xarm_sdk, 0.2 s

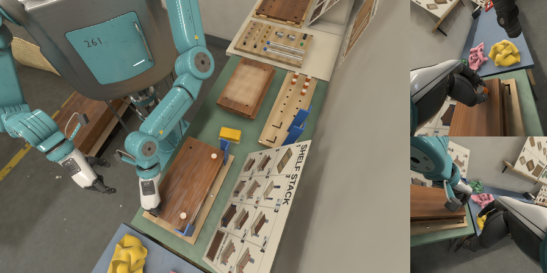R 433 -163 221, -1 25 -97, 100 -1 -1, 47, tips 16 4 125, 16 89 125, 6 44 74. L 534 -71 133, 1 0 -100, -95 31 -1, 12, tips 14 -31 124, 24 -58 125, 6 -57 125. Base. Camera 719 62 808, -43 13 -89, 41 91 -6
right.set_servo_cartesian([432.9, -162.9, 221.2, -179.2, -14.4, 89.2])
right.set_gripper_position(415)
right.move_thumb(15.7, 4.5, 124.6)
right.move_index(15.5, 89.2, 125.1)
right.move_middle(5.9, 43.5, 74.1)
left.set_servo_cartesian([533.6, -71.3, 133.2, -179.7, 0.0, -107.8])
left.set_gripper_position(102)
left.move_thumb(14.4, -31.0, 124.0)
left.move_index(24.1, -58.0, 125.3)
left.move_middle(5.8, -57.1, 125.2)
base.move(0.0, 0.0, 0.0)

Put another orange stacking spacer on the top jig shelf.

right.set_gripper_position(414)
right.move_thumb(15.8, 4.3, 124.6)
right.move_index(16.4, 89.0, 125.5)
right.move_middle(5.9, 43.5, 73.8)
left.set_servo_cartesian([533.5, -72.3, 131.2, -179.6, 0.0, -107.9])
left.set_gripper_position(0)
left.move_thumb(16.0, -40.8, 121.3)
left.move_index(22.6, -51.1, 123.0)
left.move_middle(6.1, -54.3, 123.6)
base.move(0.0, -0.1, 0.0)
